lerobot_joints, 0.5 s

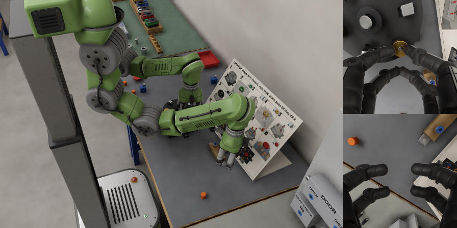R joints 30 -8 48 78 108 162 37, 423 -398 124, 0 0 -100, 76 65 0, 29, tips 18 -23 130, 18 23 131, -18 23 131, -18 -23 130. L joints -47 -1 47 66 122 144 -27, 385 -121 108, 1 0 -100, 96 -27 1, 11, tips 21 12 144, 18 -15 145, -18 -5 146, -18 5 146. Torso joints 814. Base. Camera 8 -968 1012, 24 68 -70, 94 -34 -1
{"right_j1.pos": 30.2, "right_j2.pos": -8.2, "right_j3.pos": 47.8, "right_j4.pos": 77.8, "right_j5.pos": 107.8, "right_j6.pos": 161.7, "right_j7.pos": 37.0, "right_grip.pos": 23, "right_thumb_x.pos": 18.5, "right_thumb_y.pos": -22.6, "right_thumb_z.pos": 130.4, "right_index_x.pos": 18.4, "right_index_y.pos": 22.6, "right_index_z.pos": 130.9, "right_middle_x.pos": -18.4, "right_middle_y.pos": 22.7, "right_middle_z.pos": 130.8, "right_ring_x.pos": -18.4, "right_ring_y.pos": -22.5, "right_ring_z.pos": 130.4, "left_j1.pos": -46.5, "left_j2.pos": -1.2, "left_j3.pos": 47.0, "left_j4.pos": 65.7, "left_j5.pos": 122.1, "left_j6.pos": 144.3, "left_j7.pos": -26.9, "left_grip.pos": 8, "left_thumb_x.pos": 20.6, "left_thumb_y.pos": 11.9, "left_thumb_z.pos": 144.4, "left_index_x.pos": 18.4, "left_index_y.pos": -14.6, "left_index_z.pos": 144.6, "left_middle_x.pos": -18.4, "left_middle_y.pos": -4.7, "left_middle_z.pos": 145.6, "left_ring_x.pos": -18.4, "left_ring_y.pos": 5.2, "left_ring_z.pos": 145.5, "t1.pos": 813.7, "forward.pos": 0.0, "left.pos": 0.0, "turn_left.pos": 0.0}

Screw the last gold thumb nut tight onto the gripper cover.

{"right_j1.pos": 30.2, "right_j2.pos": -7.9, "right_j3.pos": 47.8, "right_j4.pos": 77.4, "right_j5.pos": 107.7, "right_j6.pos": 161.8, "right_j7.pos": 37.0, "right_grip.pos": 23, "right_thumb_x.pos": 18.5, "right_thumb_y.pos": -23.0, "right_thumb_z.pos": 130.7, "right_index_x.pos": 18.4, "right_index_y.pos": 23.0, "right_index_z.pos": 131.3, "right_middle_x.pos": -18.4, "right_middle_y.pos": 22.9, "right_middle_z.pos": 130.0, "right_ring_x.pos": -18.4, "right_ring_y.pos": -22.2, "right_ring_z.pos": 130.7, "left_j1.pos": -46.2, "left_j2.pos": -2.6, "left_j3.pos": 47.0, "left_j4.pos": 65.5, "left_j5.pos": 124.9, "left_j6.pos": 141.4, "left_j7.pos": -35.9, "left_grip.pos": 0, "left_thumb_x.pos": 18.4, "left_thumb_y.pos": -9.9, "left_thumb_z.pos": 133.4, "left_index_x.pos": 18.4, "left_index_y.pos": 19.5, "left_index_z.pos": 126.3, "left_middle_x.pos": -18.4, "left_middle_y.pos": 28.4, "left_middle_z.pos": 122.5, "left_ring_x.pos": -18.4, "left_ring_y.pos": -28.0, "left_ring_z.pos": 122.4, "t1.pos": 812.7, "forward.pos": -0.1, "left.pos": 0.2, "turn_left.pos": 0.0}
